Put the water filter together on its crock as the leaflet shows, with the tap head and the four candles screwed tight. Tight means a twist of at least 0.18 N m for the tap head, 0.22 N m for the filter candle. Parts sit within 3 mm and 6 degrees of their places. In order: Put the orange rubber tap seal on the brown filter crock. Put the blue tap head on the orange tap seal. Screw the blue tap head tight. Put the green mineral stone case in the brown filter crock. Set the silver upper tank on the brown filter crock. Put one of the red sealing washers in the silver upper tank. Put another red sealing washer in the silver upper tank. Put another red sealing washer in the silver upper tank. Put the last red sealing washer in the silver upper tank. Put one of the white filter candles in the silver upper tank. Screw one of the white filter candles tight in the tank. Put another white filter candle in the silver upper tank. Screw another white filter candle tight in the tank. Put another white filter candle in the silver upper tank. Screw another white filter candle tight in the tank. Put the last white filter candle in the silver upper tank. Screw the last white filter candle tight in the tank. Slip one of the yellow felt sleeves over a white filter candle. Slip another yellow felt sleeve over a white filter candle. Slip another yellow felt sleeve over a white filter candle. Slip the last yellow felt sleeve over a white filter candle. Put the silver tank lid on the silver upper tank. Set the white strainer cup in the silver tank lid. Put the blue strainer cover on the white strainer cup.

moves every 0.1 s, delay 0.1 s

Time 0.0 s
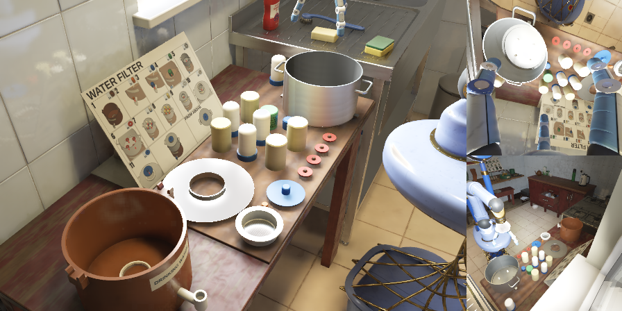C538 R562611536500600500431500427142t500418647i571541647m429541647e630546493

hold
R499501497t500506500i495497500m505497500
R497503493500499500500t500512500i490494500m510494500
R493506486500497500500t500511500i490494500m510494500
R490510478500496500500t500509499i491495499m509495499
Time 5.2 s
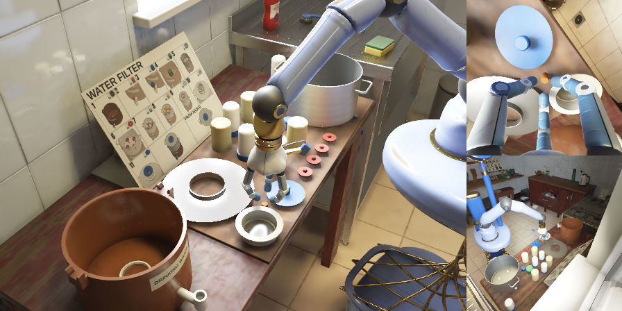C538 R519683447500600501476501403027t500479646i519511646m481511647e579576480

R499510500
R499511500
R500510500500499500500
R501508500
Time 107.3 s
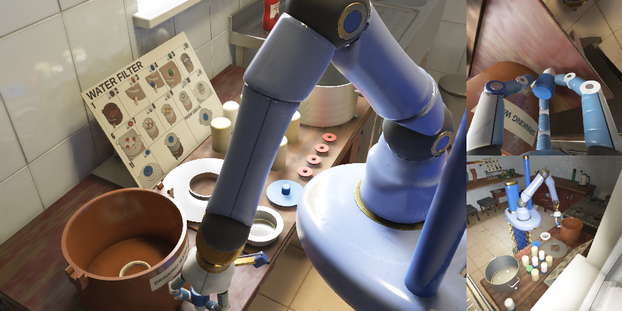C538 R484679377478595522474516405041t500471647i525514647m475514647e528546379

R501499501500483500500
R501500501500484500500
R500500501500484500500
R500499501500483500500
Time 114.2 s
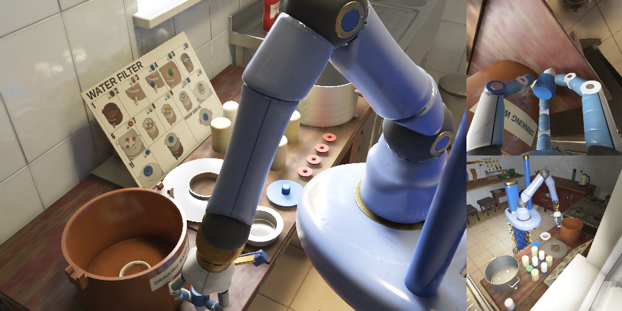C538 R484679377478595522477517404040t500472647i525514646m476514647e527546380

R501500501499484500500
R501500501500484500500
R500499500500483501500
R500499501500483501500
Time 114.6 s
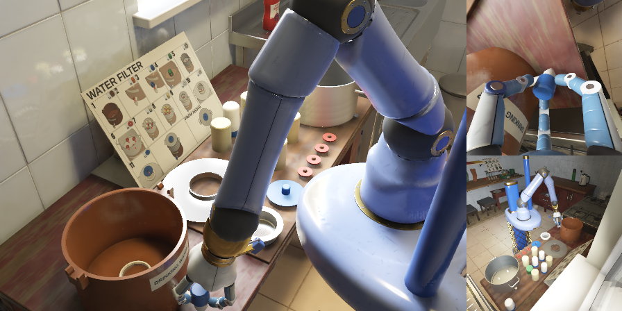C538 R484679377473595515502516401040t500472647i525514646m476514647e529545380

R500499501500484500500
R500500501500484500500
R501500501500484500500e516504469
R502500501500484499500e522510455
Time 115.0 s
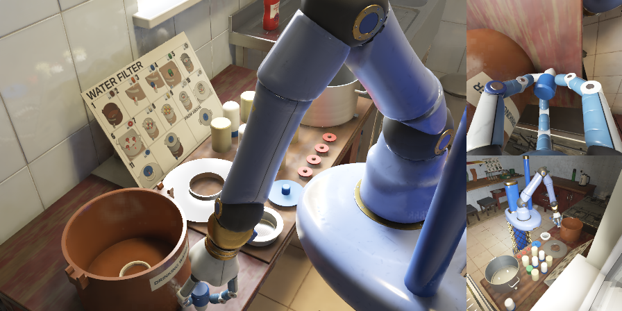C538 R484679377470595507527516405040t500472647i525514646m476514647e532544376

R500498501500484500500e518511464
R499498501500484501500e508506483
R499499501500487501500e502503494
R499500500500490500500
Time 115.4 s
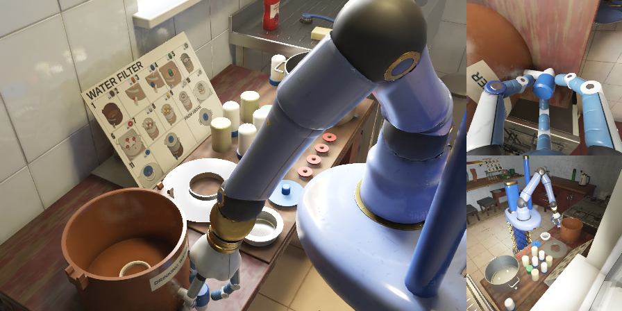C538 R484679378469595500549515414040t500472647i525514646m476514647e539548363

R500500499500495500500
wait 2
Rt500501500m501500500
Rt500505500i496498500m505497500
hold
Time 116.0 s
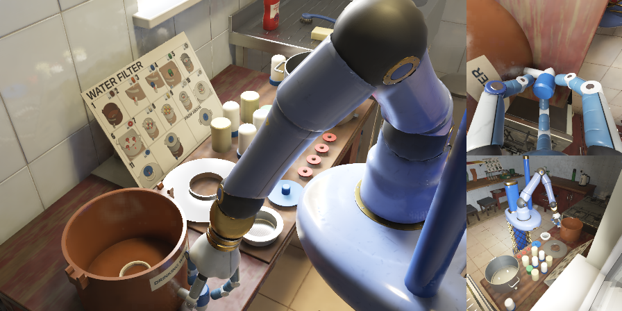C538 R484679377469595498555515418040t500472647i525514646m476514647e539548362

Rt500505500i496498500m505497500
Rt500502499i499499499m502499499
Rt500506497i493495497m508495496
Rt500511495i486492494m515492493
Rt500514494i483490492m518490491
hold
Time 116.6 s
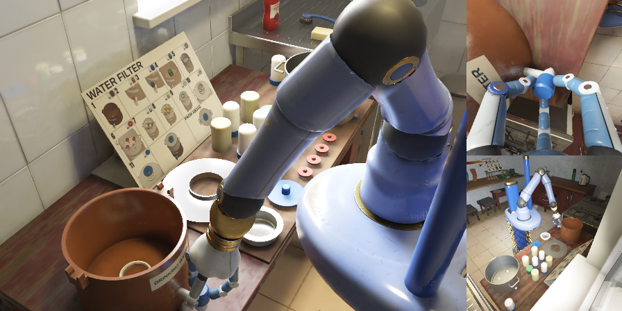C538 R484679377470595498554515418032t500477646i521513646m479512647e539548362

R500499501500502500500i485491493
R500499500500506501500
R500499500500511501500
R501499500501514500500
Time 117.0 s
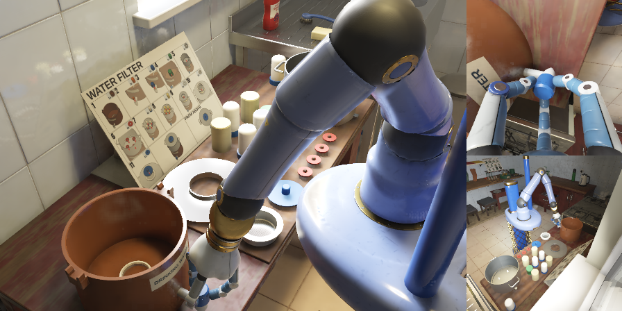C538 R484679377469595499551515415031t500477646i521512646m480512646e539548362

R501500500501516500500
R500500499500517500500e485491532
R500499499500517500500e481492538
R500499500500517500500e487496527
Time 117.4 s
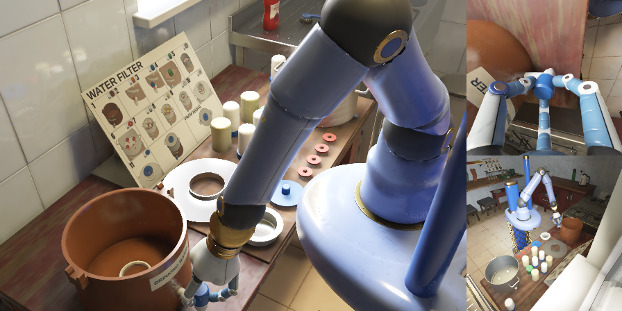C538 R484679377470595507530516406031t500477646i521512646m480512646e535545371

R500499499500516500500e492500513
R500500500499516500500i485492493m516489492e494501506
R500500500500516500500
R500500500500517500500
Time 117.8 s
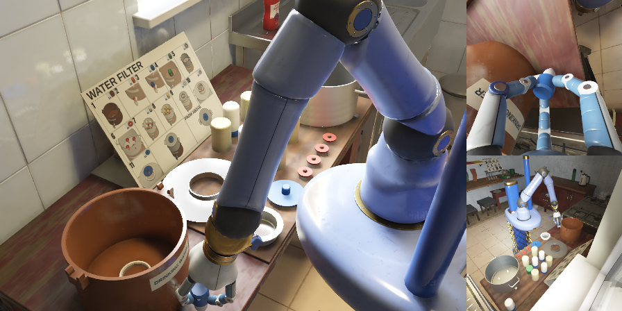C538 R484679377473595514505516401031t500477646i521512646m480512646e530545379

R500500500500517500500
R500500500500516501500
R500500500500516501500
R499500499501517500500
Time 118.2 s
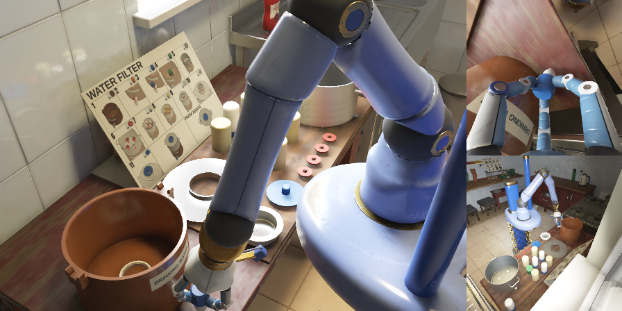C538 R484679377477595520480516403031t500477646i521512646m480512646e529546379

R499500500501516500500
R499500500500516500500
R499500500500516500500
R499499500500516500500
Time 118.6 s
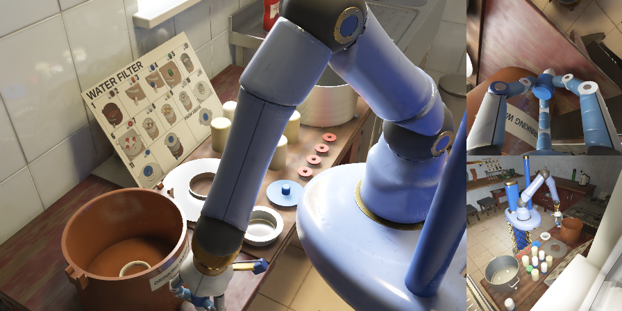C538 R484679376483595526457516411031t500477646i521512646m480512646e527547379

R499499500500515500500
R499500501500512500500
R500500501501508501500
Rm515489492
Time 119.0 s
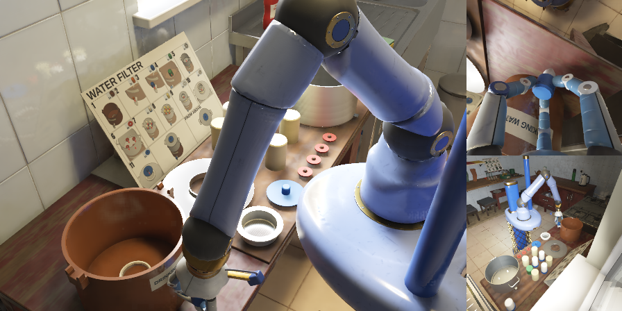C538 R484679376489595528438516423031t500477646i521512646m480512646e525549379

hold
R500499501500500500500
hold
Rt500512495i485493494m514489492
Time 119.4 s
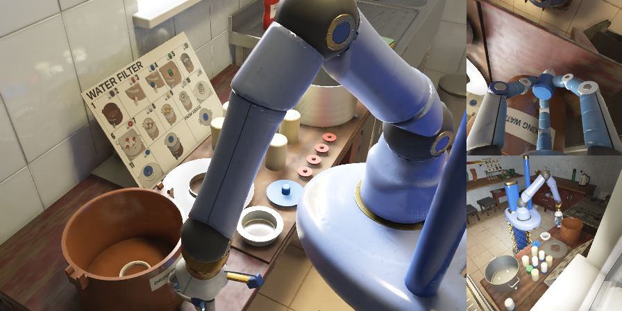C538 R484679376489595529436516425031t500477646i521512646m480512646e525549379

Rt500506498i493497498m507494497
Rt500499500i500500501m500500501
Ri501500500m499500500
Rt500498500i501501500m499501500
Ri501501499m498501499
Rt500498499i501501499
Rt500498500i501501500
hold
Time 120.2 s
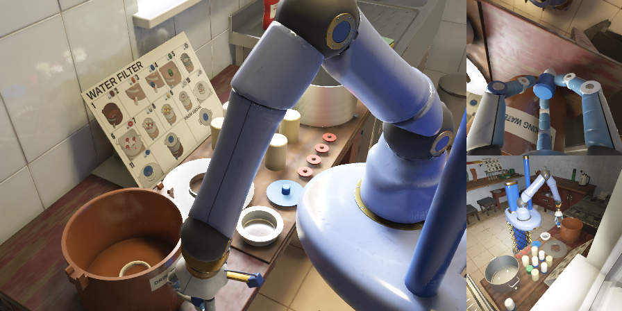C538 R484679377489595529436516425037t500474646i524514646m478514646e525549379

R500500500500497500500i501500500
R500500500500493500500
R501500500500489500500
R501499500500486500500
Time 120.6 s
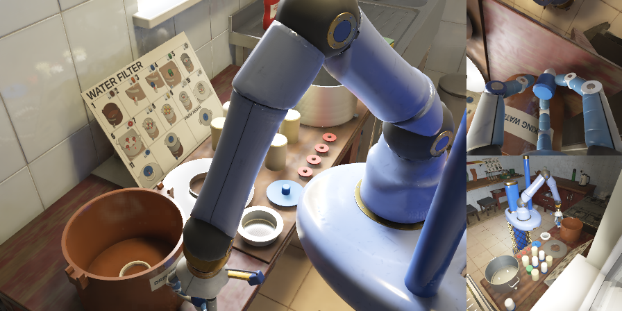C538 R484679377487595529442516420039t500473646i525514646m477514646e525549379

R501499500500484500500m498501500
R501500500500483500500t500499500i499500501
R501500500500483500500m498500500
R500499500500483500500
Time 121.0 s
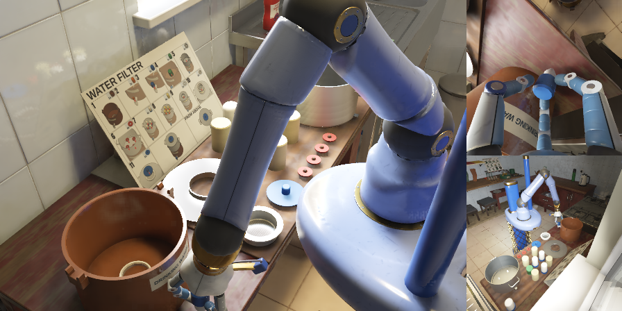C538 R484679377481595525463516409040t500472647i525514646m476515646e527547379

R501499501500484500500
R501500501500484500500
R501500501500484500500
R501499501500484500500
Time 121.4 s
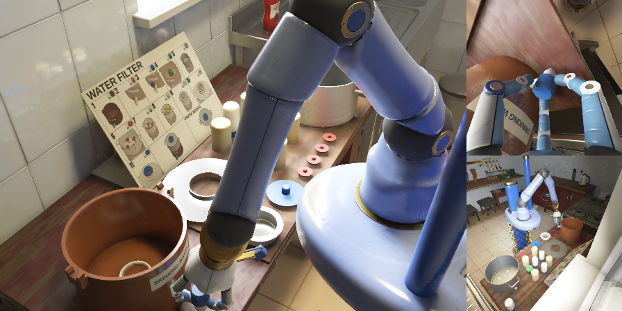C538 R484679377475595519487516402040t500472647i524514647m475514646e529546379

R500499501500484500500
R500500501500484500500i501500500
R500500501500484500500
R500500501500483500500
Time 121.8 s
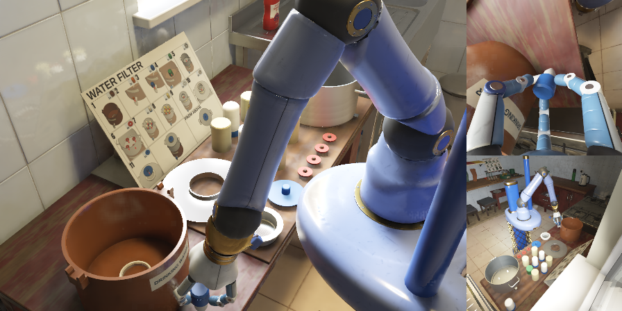C538 R484679377472595512511516402041t500472647i524514647m475514646e531544378

R500500501500484500500
R501500501500484500500e517507467
R501500501500484500500e519510461
R499498500500484500500e513509473
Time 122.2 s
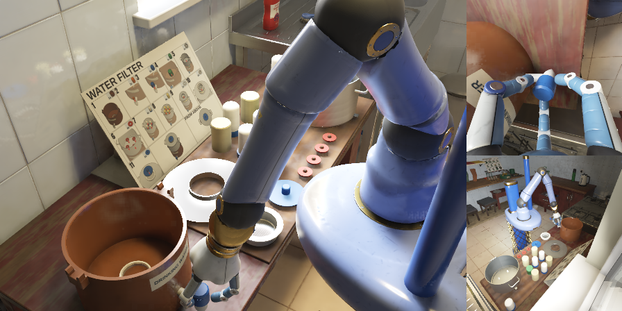C538 R484680377470595505536516408041t500472647i525514647m475514646e535546370

R499499501500485500500e506506485
R499499501500488501500
R499499500500493501500
R500500500500497500500
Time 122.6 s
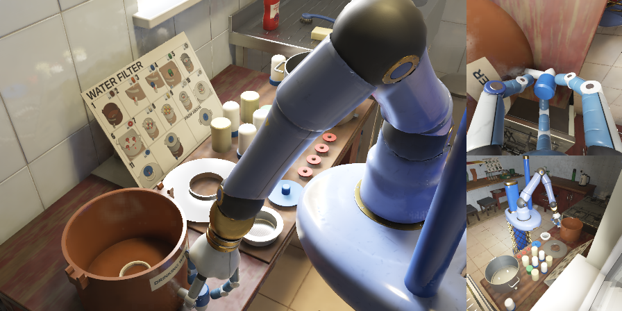C538 R484679377469595498553516417041t500472647i525514647m475514646e539548362

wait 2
Ri499500500
Rt500505500i495498500m504498500
hold
Rt500505500i495498500m504498500
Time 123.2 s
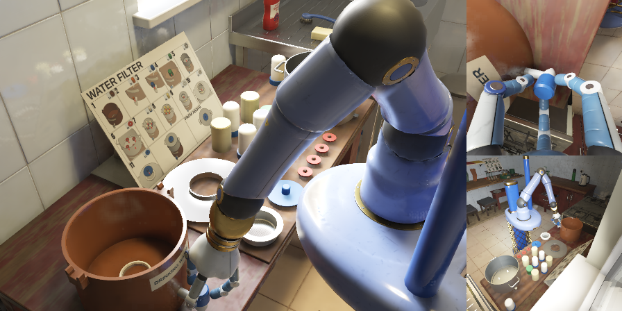C538 R484679377469595498555516418039t500473647i524514647m476514646e539549362

Rt500505500i500500499m501500500
Rt500502499i495497498m504498499
Rt500507497i489494495m510494496
Rt500508496i486492494m513492494
hold
R500499500500503500500m511494495
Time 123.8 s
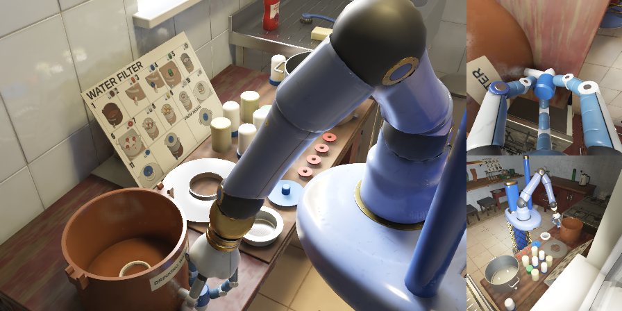C538 R484679377469595498555516418032t500478646i522512646m479512646e539549362

R500499499500507500500t500508497
R500499499500511500500i487494495
R500500499500514500500
R501500500500516500500
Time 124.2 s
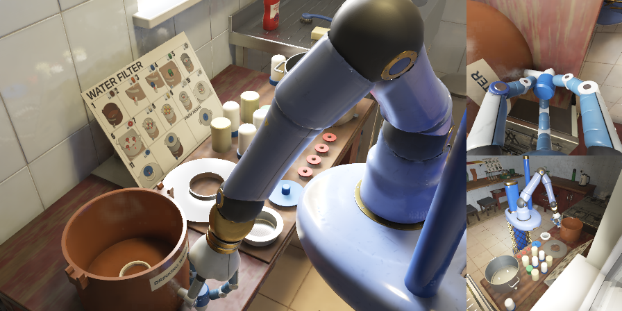C538 R484679377470595501546516413032t500478646i522512646m479512646e538548364

R500501500500517501500e485492531
R499500499500517501500t500509496m513493494e481493537
R499499499499516500500
R499500499499516500500t500510496i486493494m514493494
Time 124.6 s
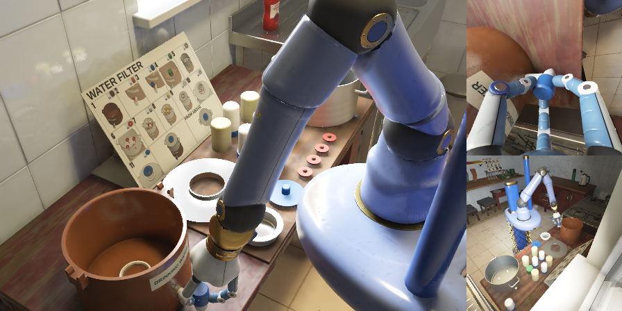C538 R484679377470595509523516404031t500478646i521512646m479512646e533545376

R499500499500517500500t500511495i484492493m515491493
R500500499500517500500t500512495i482492492m516491492
R499500499500516500500
R499500499500516500500
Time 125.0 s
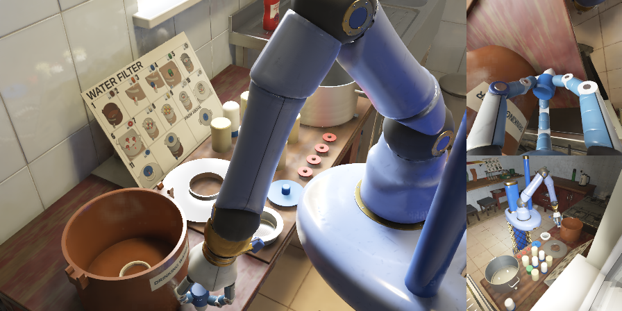C538 R484679377473595516499516401031t500478646i521512646m479512646e529545380

R499500499500517500500t500511496i485493494m514492494
R499500499500517500500t500512495i483492493m516491493
R499500499500516500500
R499500500500516500500
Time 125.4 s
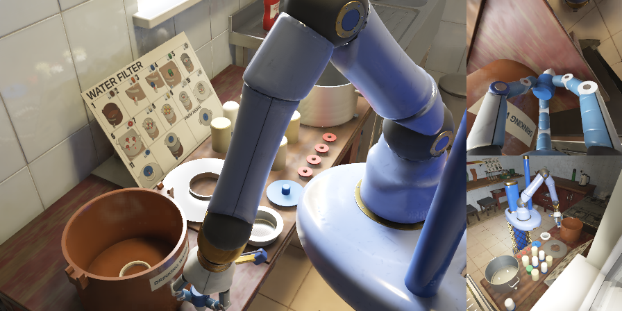C538 R484680377478595522474516405031t500478646i521511646m479512646e527546380

R499499500500517501500
R499499500500517501500t500511495i485493494m514492493
R498499500500516500500t500510496i486494495m512493494
R498499500501515500500t500511495i484493493m514492493
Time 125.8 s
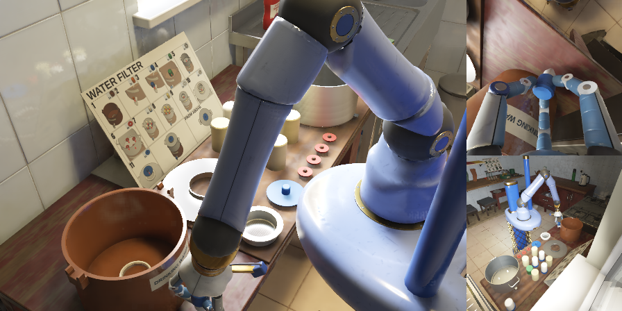C538 R484679377484595526451516414031t500478646i521511646m480512646e526548380

R499499500501512500500t500512494i482493492m515491492
R499499500500507500500
R499499500500503501500m515490492
hold
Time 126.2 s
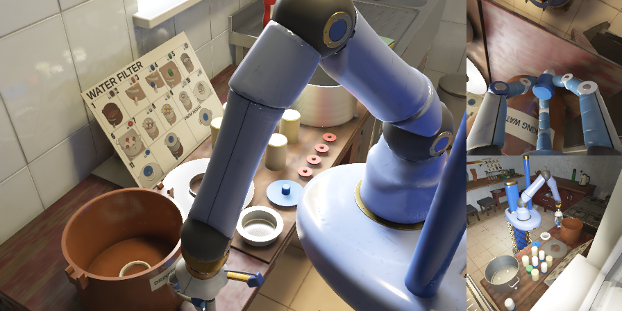C538 R484680376490595529437516424031t500477646i521511646m480512646e524549380

hold
Rt500509496i488495495m511494495
Rt500503499i496499499m503498499
Rt500499500i501500500m499500500
Rt500499500i501501500m499501500
Rt500499500i501501500m499501500
Rt500498500i501501500m498501500
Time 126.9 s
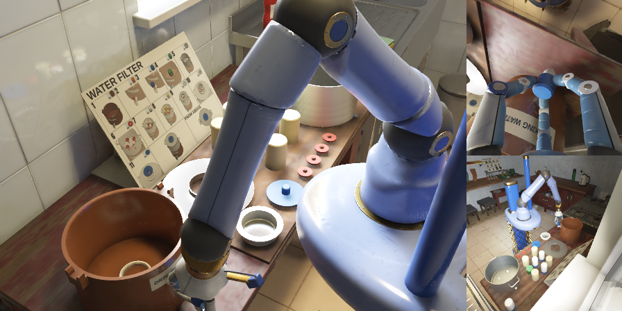C538 R484679376489595529436516425035t500475646i524512647m478512647e524549379

Ri501501500
hold
R500500500500499500500
R500500500500496500500
R501500500500491500500
R501500500500487500500
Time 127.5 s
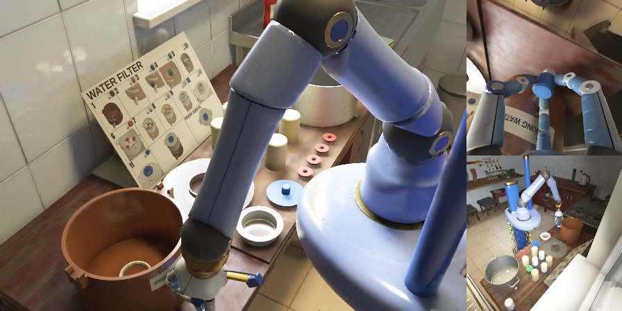C538 R484679376488595529438516423039t500473646i525513647m476513647e525549379

R501500500500485500500t500499500i500501500m499501500
R502500501500484500500
R502500501500483500500t500499500
R501500501500483500500t500499500
